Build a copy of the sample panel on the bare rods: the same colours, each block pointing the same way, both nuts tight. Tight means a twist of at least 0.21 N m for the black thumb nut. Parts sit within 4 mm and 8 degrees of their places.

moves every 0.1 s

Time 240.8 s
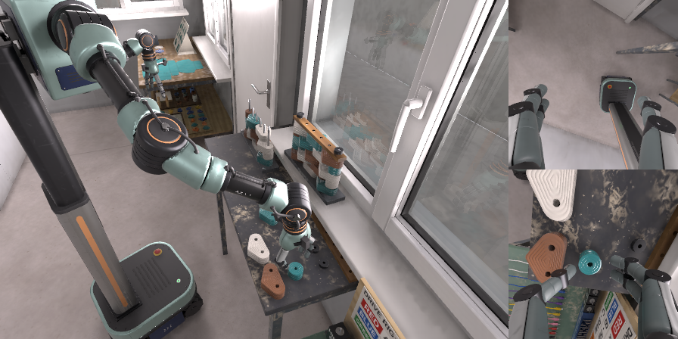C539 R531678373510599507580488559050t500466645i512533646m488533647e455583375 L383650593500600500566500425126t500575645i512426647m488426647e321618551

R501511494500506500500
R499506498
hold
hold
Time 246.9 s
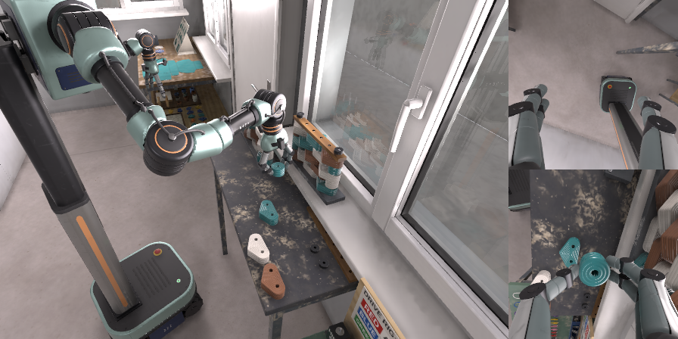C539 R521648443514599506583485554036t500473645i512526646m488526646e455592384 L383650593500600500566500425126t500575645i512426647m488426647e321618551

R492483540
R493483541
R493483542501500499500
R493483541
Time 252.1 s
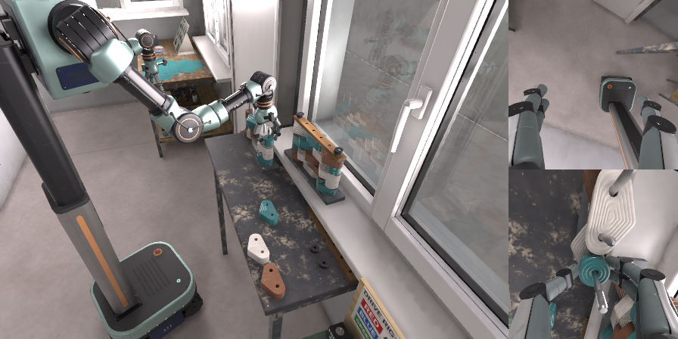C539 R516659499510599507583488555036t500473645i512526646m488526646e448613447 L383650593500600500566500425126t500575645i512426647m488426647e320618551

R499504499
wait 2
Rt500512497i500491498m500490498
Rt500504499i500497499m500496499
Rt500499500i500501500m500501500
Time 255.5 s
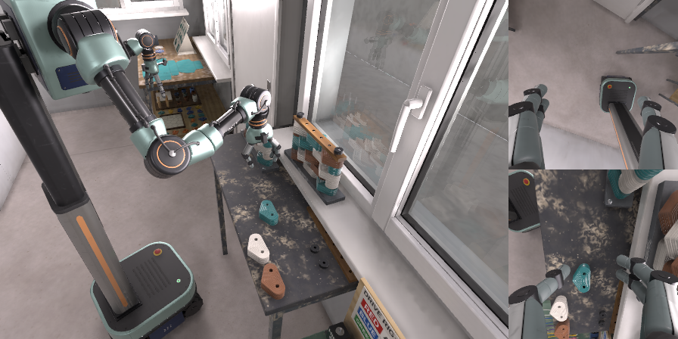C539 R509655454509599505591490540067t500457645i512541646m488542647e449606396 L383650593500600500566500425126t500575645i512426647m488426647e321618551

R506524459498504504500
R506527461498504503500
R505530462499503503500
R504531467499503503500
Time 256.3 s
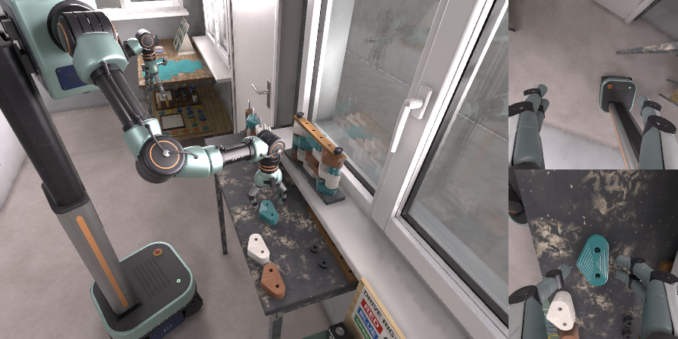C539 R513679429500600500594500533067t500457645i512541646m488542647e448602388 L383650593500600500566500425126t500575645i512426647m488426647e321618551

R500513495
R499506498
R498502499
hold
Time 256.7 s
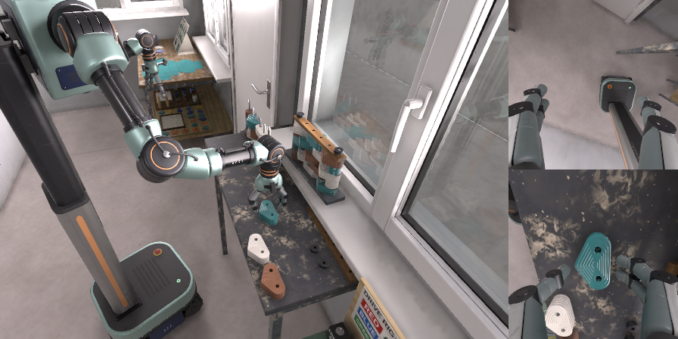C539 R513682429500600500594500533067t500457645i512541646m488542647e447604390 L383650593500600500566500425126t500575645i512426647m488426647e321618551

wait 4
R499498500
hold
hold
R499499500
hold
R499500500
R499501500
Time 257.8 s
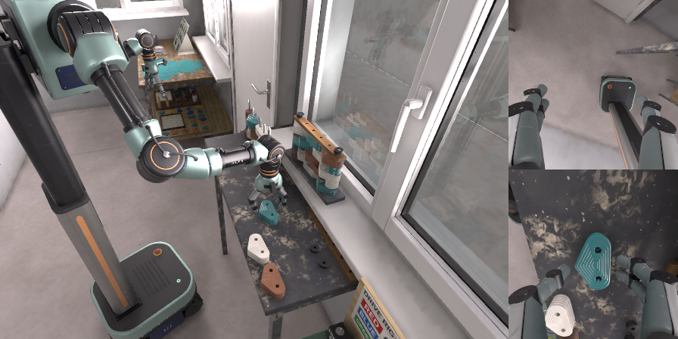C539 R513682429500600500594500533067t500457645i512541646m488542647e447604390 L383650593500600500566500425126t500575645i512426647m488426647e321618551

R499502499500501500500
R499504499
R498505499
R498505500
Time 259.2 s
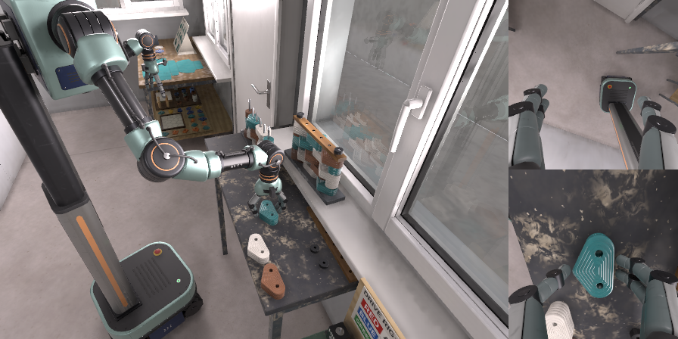C539 R513687429500600500595500532065t500458645i512541646m488541647e446606392 L383650593500600500566500425126t500575645i512426647m488426647e321618551

Rt500505500i500495500m500495500
Rt500505500i500495500m500495500
Rt500505500i500495500m500495500
Rt500499500i500499500m500495500
Rt500505499i500496500
Rt500514497i500490498m500490498
Rt500523494i500484497m500485497
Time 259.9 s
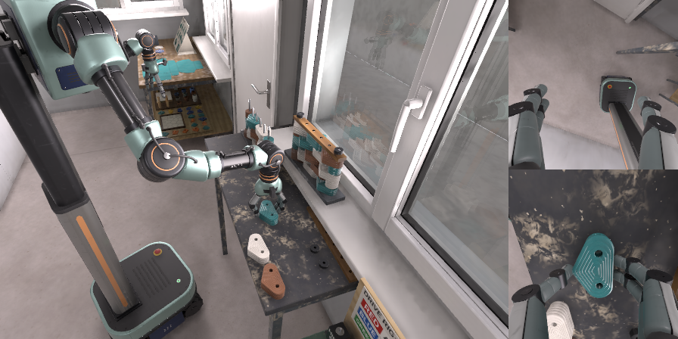C539 R513687429500600500595500532054t500464645i512535646m488534647e446606392 L383650593500600500566500425126t500575645i512426647m488426647e321618551

Rt500523494i500484497m500484496
R499499500t500524494i500482496m500482496
Rt500523494
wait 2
R499494500
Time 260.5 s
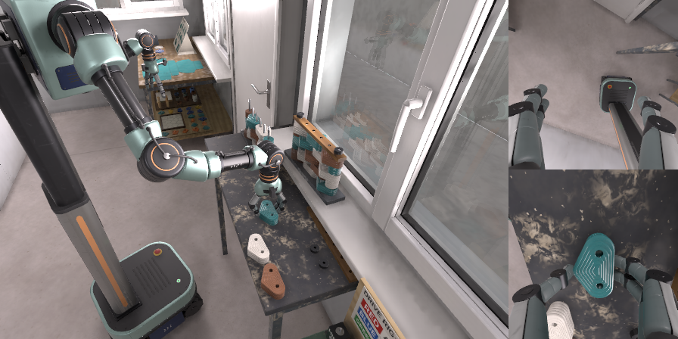C539 R513687429500600500595500532052t500465645i512534646m488534647e446606392 L383650593500600500566500425126t500575645i512426647m488426647e321618551

R499489502500499500500
R498484504500496500500
R496481507500493500500
R495478511501490499500
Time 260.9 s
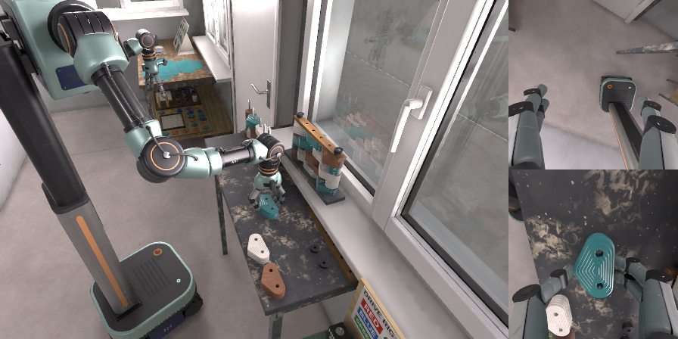C539 R513680431500600500592500539052t500465645i512534646m488534647e447604390 L383650593500600500566500425126t500575645i512426647m488426647e321618551

R494478515501487499500
R494480519500484499500
R494482522500482499500
R493483523501481499500
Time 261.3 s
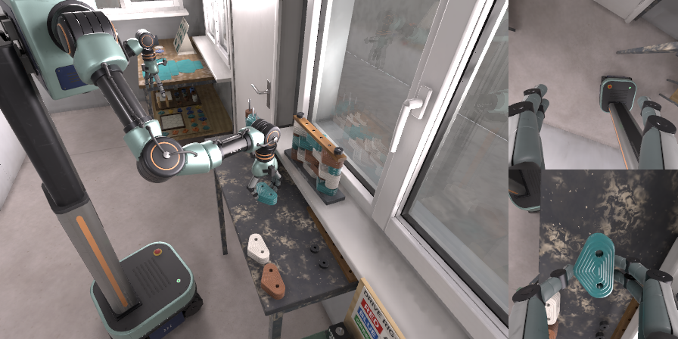C539 R511673439502600501581498559052t500465645i512534646m488534647e447604390 L383650593500600500566500425126t500575645i512426647m488426647e321618551

R492485522501481499500
R492486523500480499500
R492488523500481499500
R492489523500481498500
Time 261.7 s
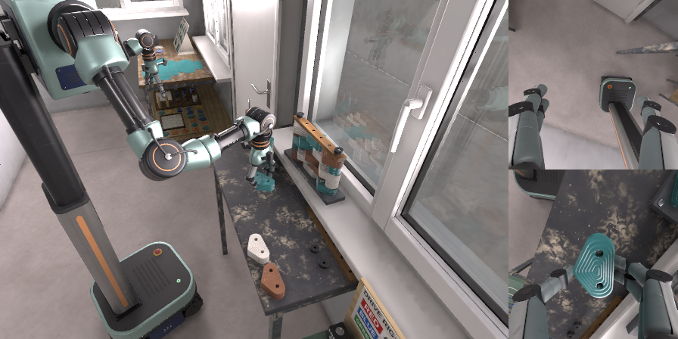C539 R508668449503600502561497579052t500465645i512534646m488534647e446608395 L383650593500600500566500425126t500575645i512426647m488426647e321618551

R492490523500481498500
R492490524500481499500
R492490523500481499500
R492489524501481498500
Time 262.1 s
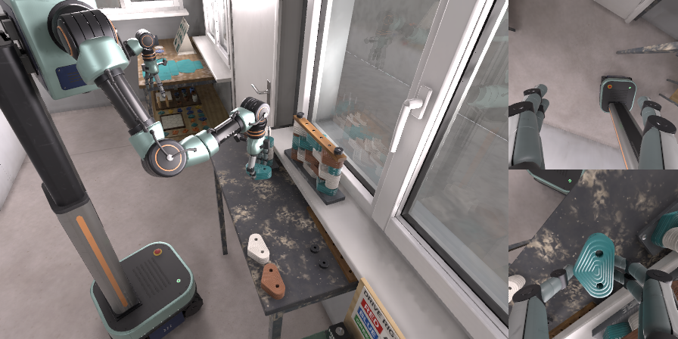C539 R505664459504600503535496593052t500465645i512534646m488534647e444612403 L383650593500600500566500425126t500575645i512426647m488426647e321618551

R492490522500481498500
R492490522500481498500
R492490524500481498500
R492490524500481498500
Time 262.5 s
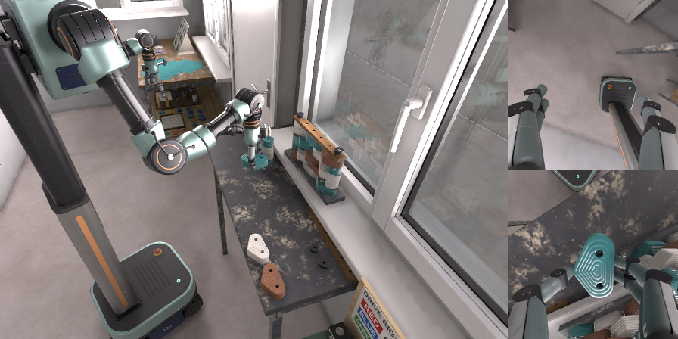C539 R502661469506600504508495600052t500465645i512534646m488534647e442616411 L383650593500600500566500425126t500575645i512426647m488426647e320618551

R493489523500481498500
R493490521500482497500
R493490521500481497500
R492490520500481498500
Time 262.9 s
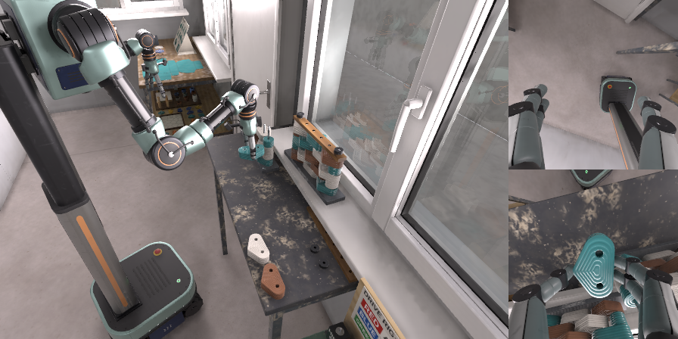C539 R499657479508599506480496598052t500465645i512534646m488534647e439619421 L383650593500600500566500425126t500575645i512426647m488426647e320618551

R492489520500481498500
R492489521500481497500
R492489522500481497500
R493489520500482497500
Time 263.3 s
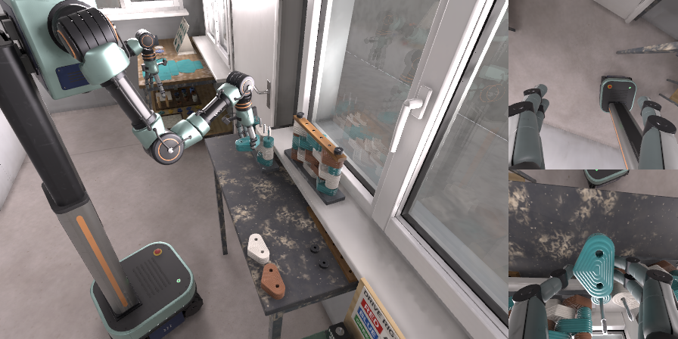C539 R497653488510599509454497589052t500465645i512534646m488534647e435621430 L383650593500600500566500425126t500575645i512426647m488426647e320618551

R494489520500482497500
R494490519500481497500
R494489520500481496500
R494489520499481496500
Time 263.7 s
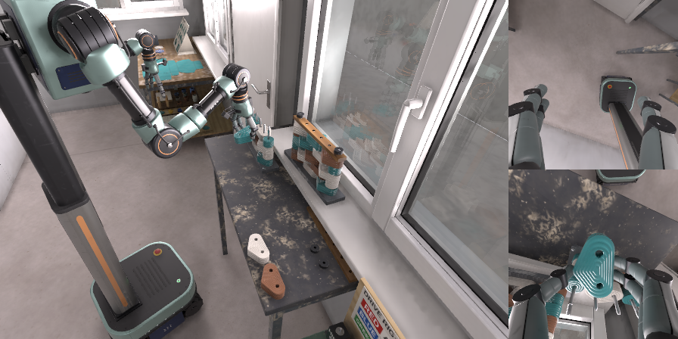C539 R494649496512599511431500573052t500465645i512534646m488534647e432621439 L383650593500600500566500425126t500575645i512426647m488426647e320618551

R495489520499481496500
R496488520499481497500
R496488519499482497500
R497488519499481497500
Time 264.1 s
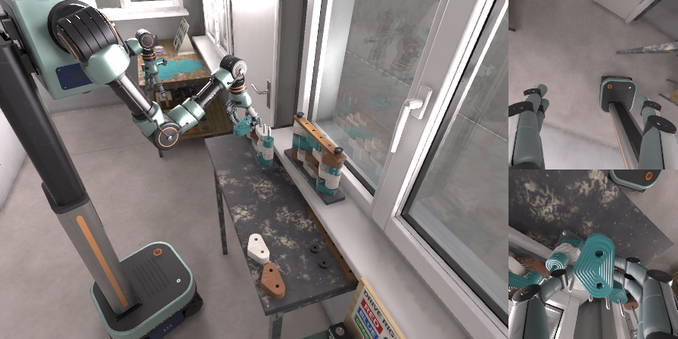C539 R493645505514598513414505551052t500465645i512534646m488534647e430620449 L383650594500600500566500425126t500575645i512426647m488426647e320618551

R498488518498481497500
R500489517498481498500
R501489517497481498500
R503489517497482499500
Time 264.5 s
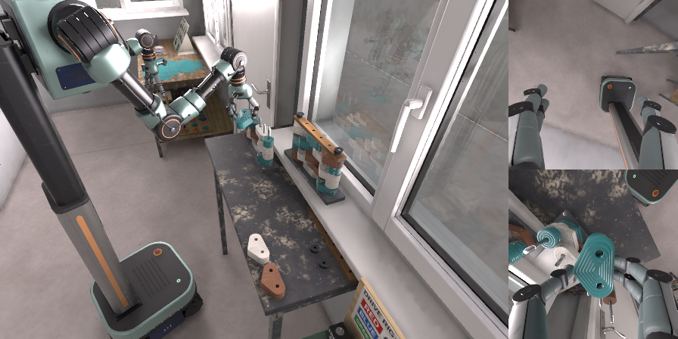C539 R493641512513598513404509528052t500465645i512534646m488534647e430617457 L382650594500600500566500425126t500575645i512426647m488426647e320618551

R506489518497482499500
R508491517496482500500
R510492517495481501500
R514493517495482502500
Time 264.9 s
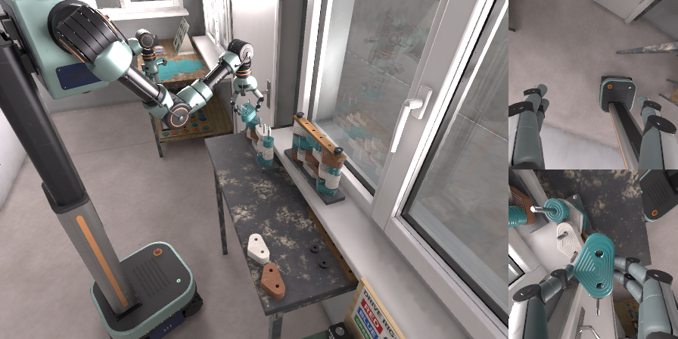C539 R497638521509599509400509498052t500465645i512534646m488534647e436612465 L382650594500600500566500425126t500575645i512426647m488426647e320618551

R517493517495482502500
R519495515495484503500
R518497512496486503500
R517500510497489503500
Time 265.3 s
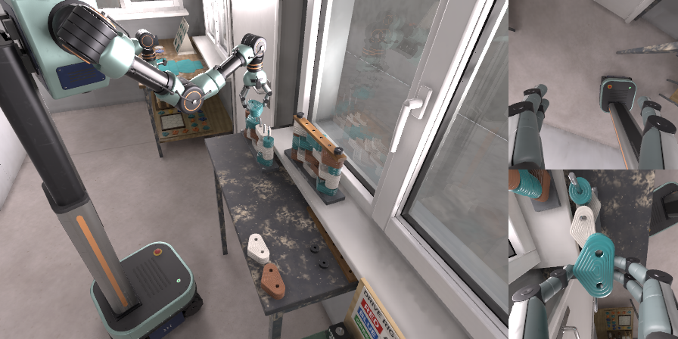C539 R504637527503600504403504477052t500465645i512534646m488534647e446602472 L383650594500600500566500425126t500575645i512426647m488426647e320618551

R514504508497492503500
R509506505498495502500
R505506502499497501500
R501503500
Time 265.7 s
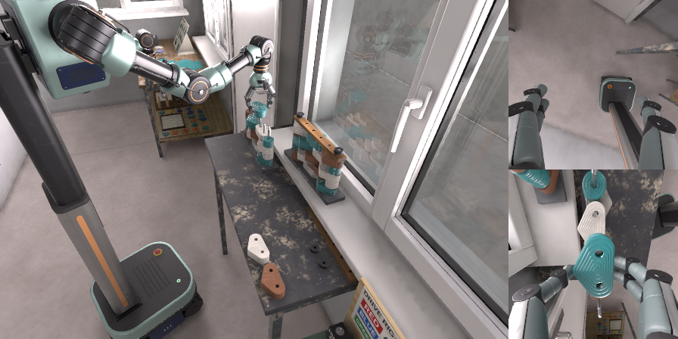C539 R508640530500600500405500468052t500465645i512534646m488534647e451595475 L383650594500600500566500425126t500575645i512426647m488426647e320618551

R500499499
hold
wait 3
R499499498
R499499497
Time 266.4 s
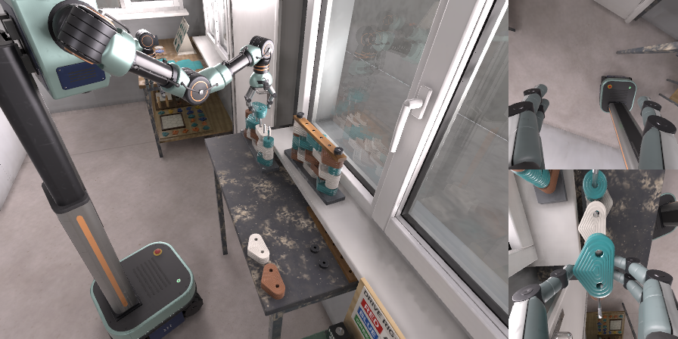C539 R508640530500600501405500468052t500465645i512534646m488534647e451595475 L383650594500600500566500425126t500575645i512426647m488426647e320618551

hold
hold
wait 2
R500499499
R499500499
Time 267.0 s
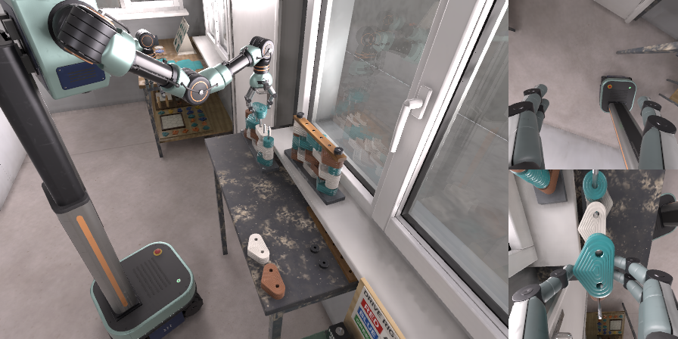C539 R509640530500600501405500468052t500465645i512534646m488534647e451595475 L383650594500600500566500425126t500575645i512426647m488426647e320618551

R499502499
R499504498
R499505498
R499505498
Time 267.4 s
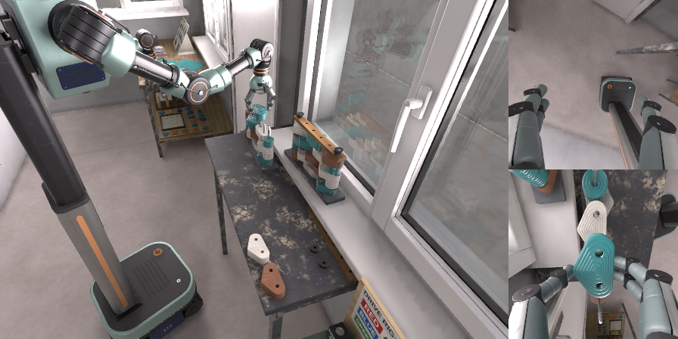C539 R508642530500600500405500468052t500465645i512534646m488534647e451595475 L383650594500600500566500425126t500575645i512426647m488426647e320618551

R499504499
R499504499
R499504499
R499503499
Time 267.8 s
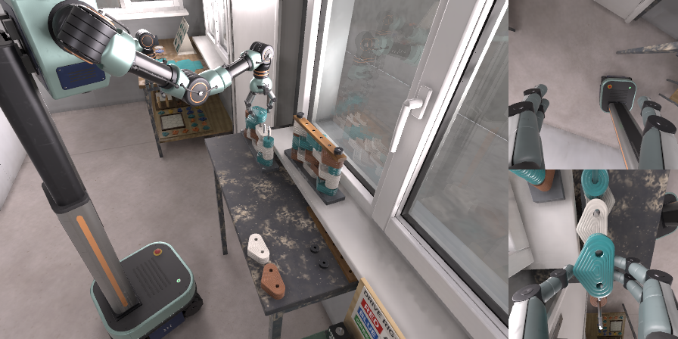C539 R508645530500600501405500468052t500465645i512534646m488534647e451596475 L383650594500600500566500425126t500575645i512426647m488426647e320618551

hold
R499499498
hold
hold
R500501499
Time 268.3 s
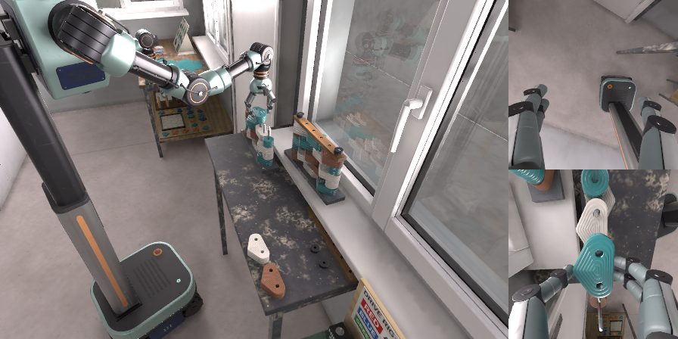C539 R508646530500600501405500468052t500465645i512534646m488534647e451596474 L383650594500600500566500425126t500575645i512426647m488426647e320618551

R500505499
R499509499
R499512499
R499511499
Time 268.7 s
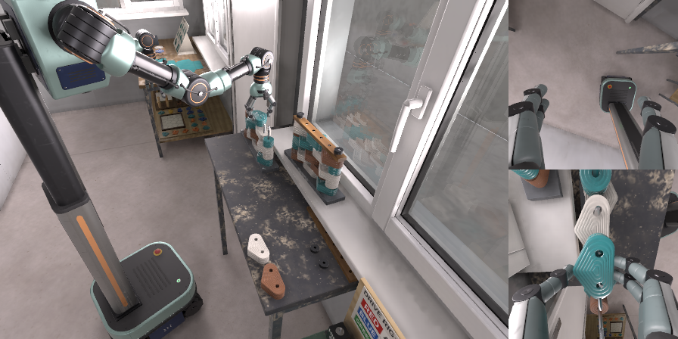C539 R508650530500600500405500468052t500465645i512534646m488534647e451596474 L383650594500600500566500425126t500575645i512426647m488426647e320618551

R500507499
R500503498
hold
hold
R499498499
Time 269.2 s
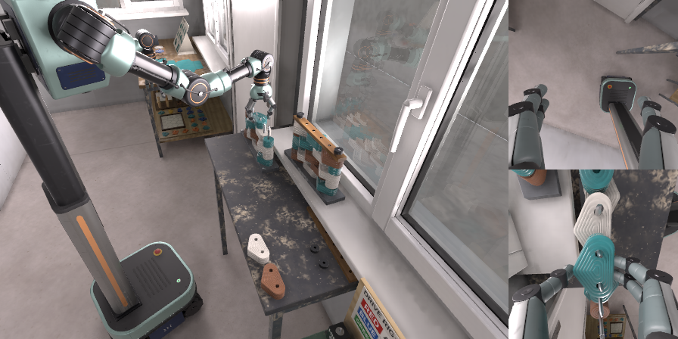C539 R509652530500600501405500468052t500465645i512534646m488534647e451596474 L382650594500600500566500425126t500575645i512426647m488426647e320618551

Rt500517496i500486497m500486497
Rt500506499i500495499m500495499
Rt500499500i500501500m500501500
Rt500498500i500502500m500502500
Rt500497500i500503500m500503500
Rt500497500i500504500m500504500
Rt500497500
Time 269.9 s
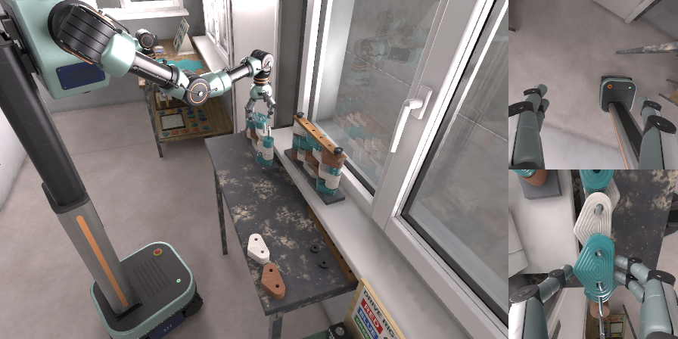C539 R509652530500600501405500468059t500461645i512538646m488538647e451596474 L382650594500600500566500425126t500575645i512426647m488426647e320618551

Ri500502500
hold
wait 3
R499494498t500498500i500502500m500503500
R499487498
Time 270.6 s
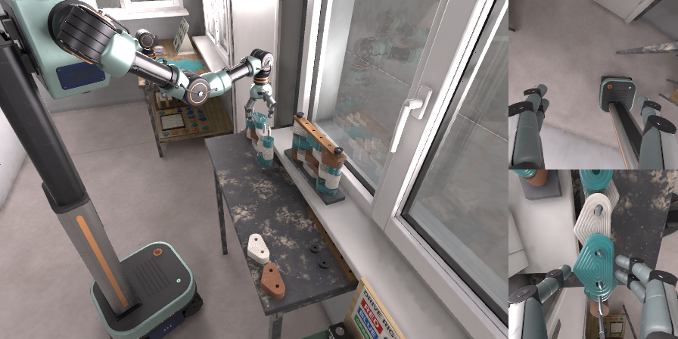C539 R509651530500600501405500468064t500459645i512540646m488540647e451596474 L383650594500600500566500425126t500575645i512426647m488426647e320618551

R498479498500502499500m500502500
R496475497501505499500
R492478494502510499500
R488485491502514499500
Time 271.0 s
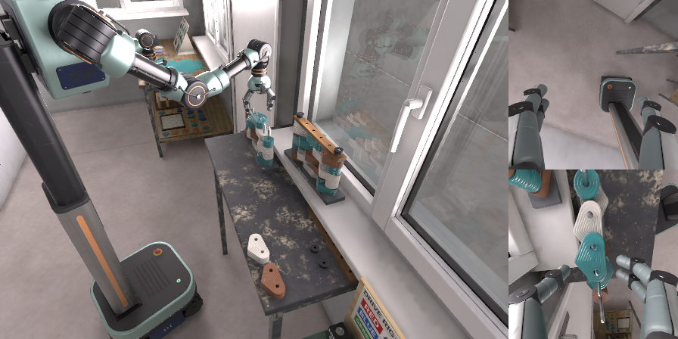C539 R507642529502600502402502478067t500458645i512541646m488542647e449598474 L383650594500600500566500425126t500575645i512426647m488426647e320618551

R486491488502517499500
R484495486503519498500
R484499484504518498500
R484501483504519498500
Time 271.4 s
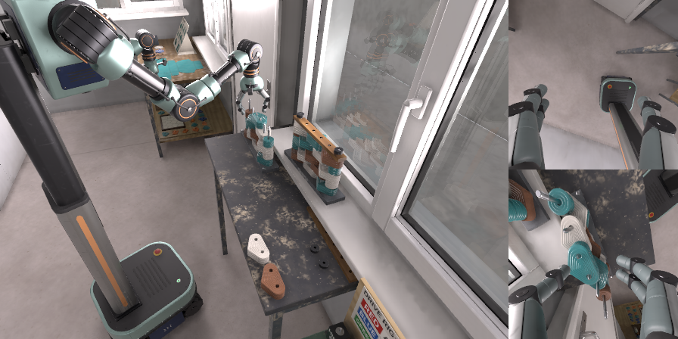C539 R500640523506600507400505505067t500458645i512541646m488542647e442606469 L382650594500600500566500425126t500575645i512426647m488426647e320618551

R485502481503519499500
R487503480503519500500
R490504478503518500500
R491506476503519500500
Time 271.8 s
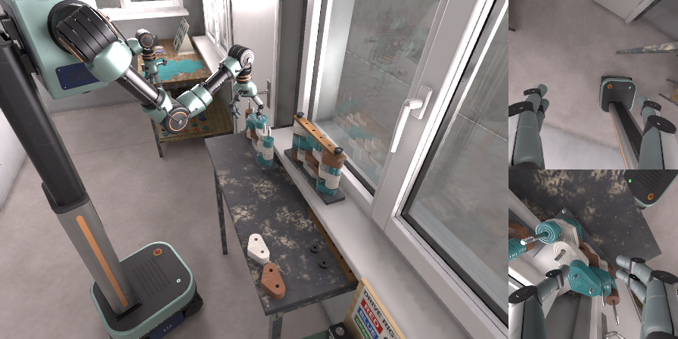C539 R496642515509599509405505532067t500458645i512541646m488542647e435613462 L382650594500600500566500425126t500575645i512426647m488426647e320618551

R493507475502519501500
R495507474502519501500
R497507473502518501500
R498508472502519501500
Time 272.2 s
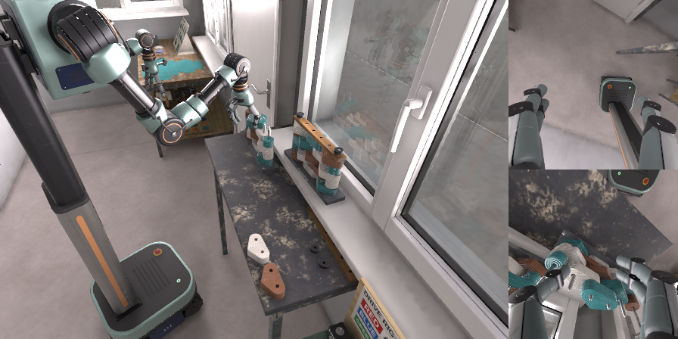C539 R494645504510599510418503557067t500458645i512541646m488542647e433618452 L382650594500600500566500425126t500575645i512426647m488426647e320618551

R499508472502519502500
R499509472502519502500
R500510472501519502500
R502510473501518502500
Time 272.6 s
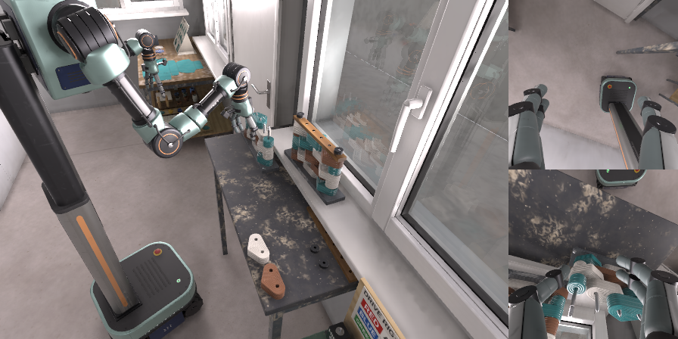C539 R494650493510599509437500578067t500458645i512541646m488542647e433621439 L382650593500600500566500425126t500575645i512426647m488426647e320618551

R503509471501519502500
R503510470501519502500
R503510469501519502500
R502510468501519502500
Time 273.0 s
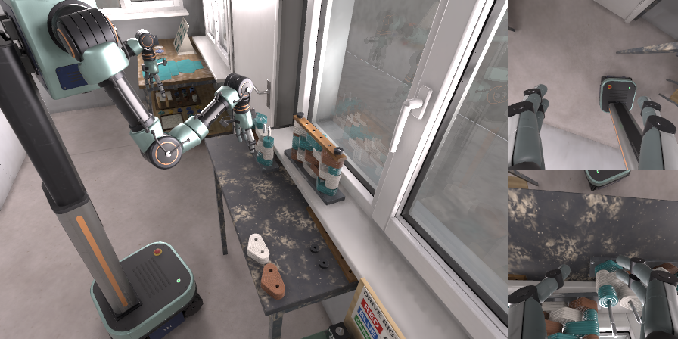C539 R496654480510599508461497592067t500457645i512541646m488542647e435621425 L383650593500600500566500425126t500575645i512426647m488426647e320618551

R502510468501518502500
R502511467501519502500
R503510467501519502500
R504509467500519502500
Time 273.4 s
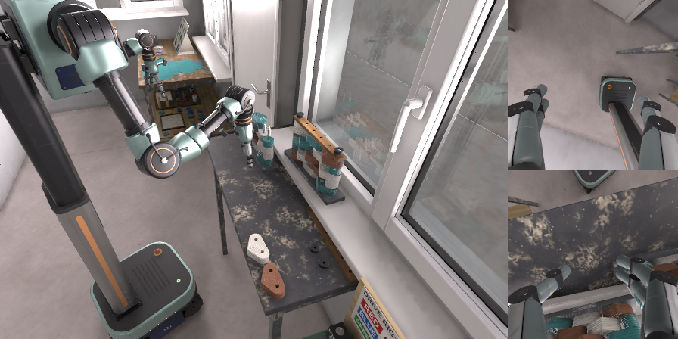C539 R497659466509599506488495599067t500457645i512541646m488542647e438617408 L383650593500600500566500425126t500575645i512426647m488426647e320618551

R504509466500519502500
R504510465501519502500
R504509463501519502500
R504508463500519501500 L499499499
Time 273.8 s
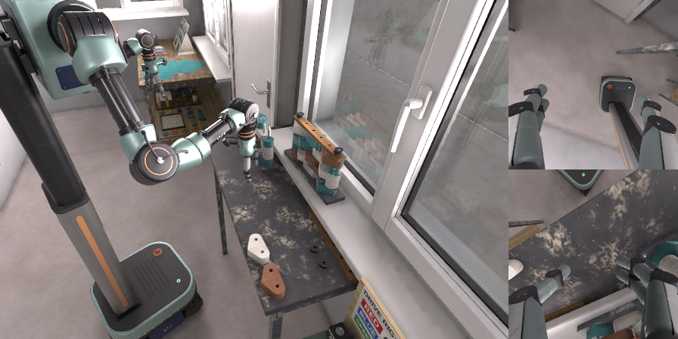C539 R499662454508600505513494599067t500457645i512541646m488542647e441608392 L383650593500600500566500425126t500575645i512426647m488426647e321618551

R503509463500519501500
R503510462501519501500
R503509462501519502500
R503508460501519502500
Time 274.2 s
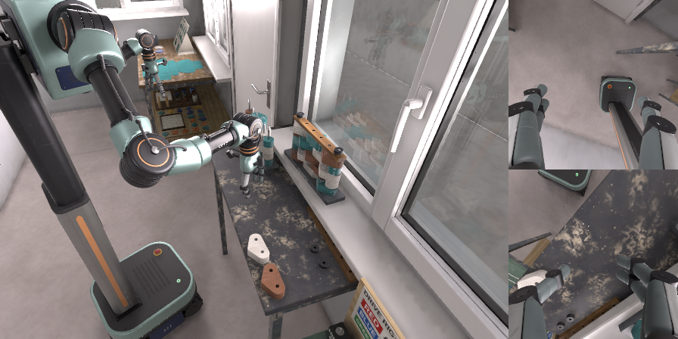C539 R501667436506600503543495590067t500457645i512541646m488542647e445595377 L383650593500600500566500425126t500575645i512426647m488426647e321618551

R502508460501519501500
R502509459500519501500
R502509459500519501500
R502509460501519501500
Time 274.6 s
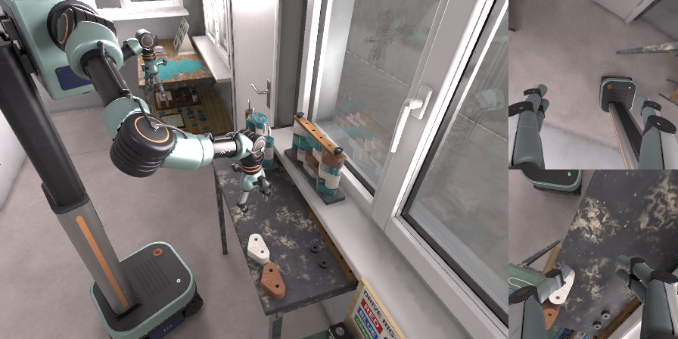C539 R503672419505600502567495574067t500457645i512541646m488542647e449578368 L383650593500600500566500425126t500575645i512426647m488426647e321618551

R502510460501519500500
R502510461501518500500
R501509462501518501500
R500508464500516501500
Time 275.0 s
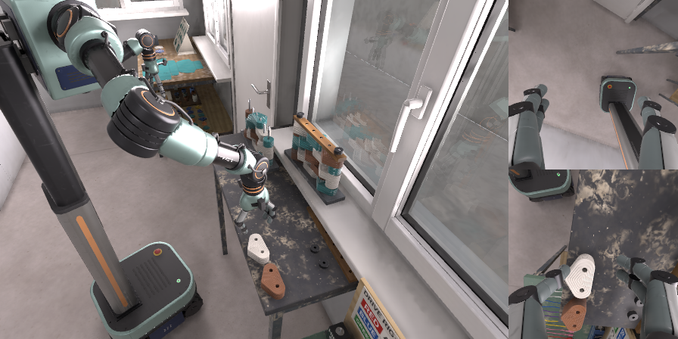C539 R504676402505600502584495554067t500457645i512541646m488542647e454565366 L383650593500600500566500425126t500575645i512426647m488426647e321618551

R500509468500514501500
R500509474500512500500
R498508481501509500500
R498506486500506500500
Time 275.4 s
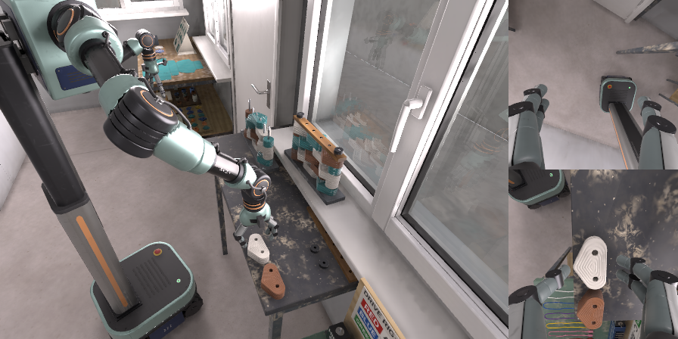C539 R504680393505600502591495541067t500457645i512541646m488542647e453564365 L383650593500600500566500425126t500575645i512426647m488426647e321618551

R498503493
hold
hold
hold
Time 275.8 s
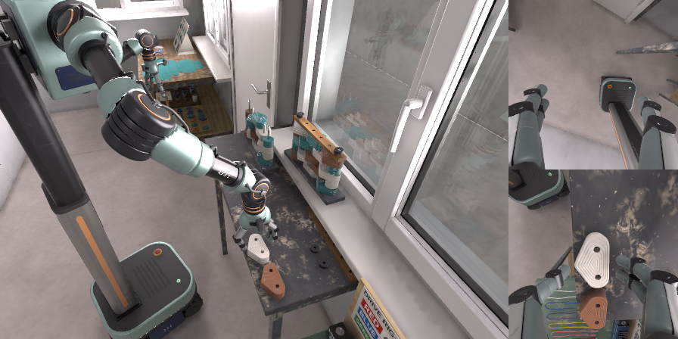C539 R504681391505600501592495539067t500457645i512541646m488542647e452566364 L383650593500600500566500425126t500575645i512426647m488426647e321618551

hold
hold
R498498501
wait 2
R498499500
hold
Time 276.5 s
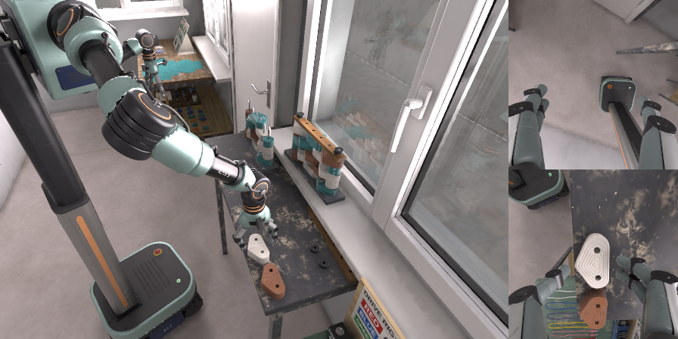C539 R504681391505600501592495539067t500457645i512541646m488542647e452566364 L383650593500600500566500425126t500575645i512426647m488426647e321618551

R498500499
R499501499
R499502498
R499503498
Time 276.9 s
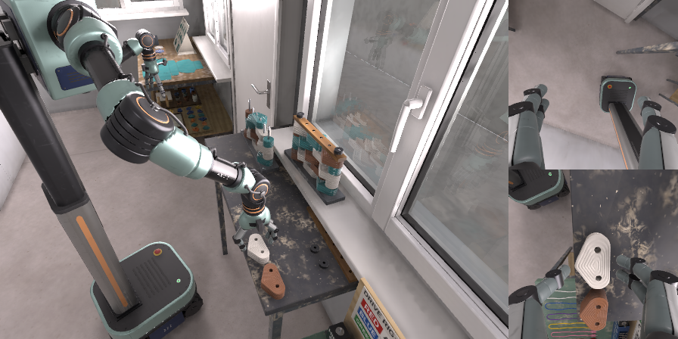C539 R504682391505600501592495539067t500457645i512541646m488542647e451567364 L383650593500600500566500425126t500575645i512426647m488426647e321618551

R498504498
R499504499
R498505499
R499505499
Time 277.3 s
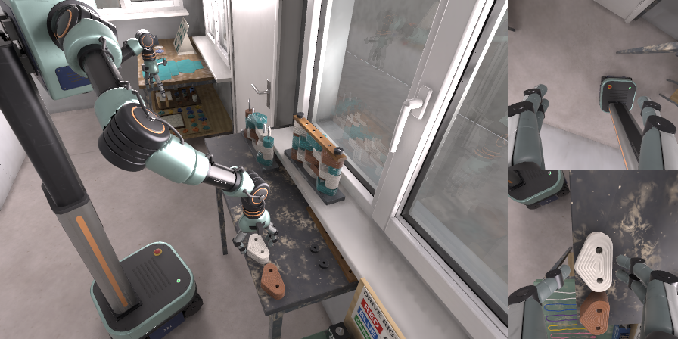C539 R504684390505600502592495539067t500457645i512541646m488542647e448572364 L383650593500600500566500425126t500575645i512426647m488426647e321618551

R498505500
R499505500
R499505500
R499503500
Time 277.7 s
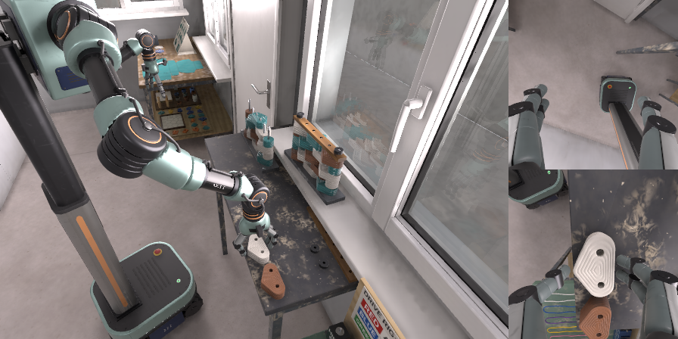C539 R504687390505600502592495539067t500457645i512541646m488542647e446577365 L383650593500600500566500425126t500575645i512426647m488426647e321618551

hold
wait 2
Rt500505500i500495500m500495500
hold
Rt500505500i500495500m500495500
